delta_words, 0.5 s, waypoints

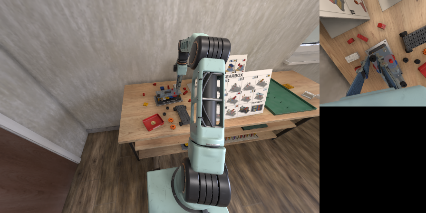R 143 504 670, 0 100 0, -1 0 -100, 23. Base. Head -8 48. Camera 604, 0 74 67, 100 0 0

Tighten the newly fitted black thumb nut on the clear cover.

R away 1 cw 50 close 13 E501499
